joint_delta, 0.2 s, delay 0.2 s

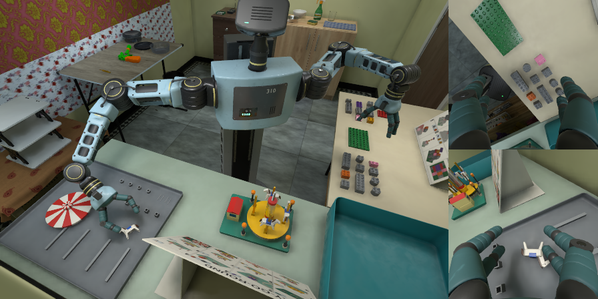R joints 83 104 -113 82 162 -62 -1, 379 -506 859, 55 63 -55, 61 -75 -25, 64, tips 19 -40 131, 19 40 131, -19 40 131, -19 -39 131. L joints 84 141 -74 131 -78 96 13, 168 504 978, 0 -1 -100, 92 39 0, 112, tips 19 66 131, 19 -66 131, -19 -66 131, -19 66 131. Torso joints 644. Base. Camera 838 -254 1575, -72 12 -69, 16 99 1

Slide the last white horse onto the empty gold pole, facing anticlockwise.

R824522196429531456275499t500500500i500500500m500500500r500499500 L499500500500500500500500t500500500r500500500 B500500500
